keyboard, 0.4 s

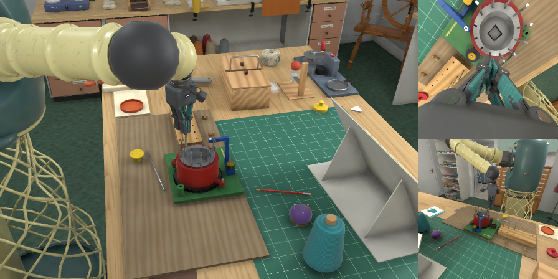R -79 728 1084, 0 100 0, -73 0 -68, 2. Base. Camera 919, 0 58 81, 100 0 0

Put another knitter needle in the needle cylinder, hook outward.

> f20 x2
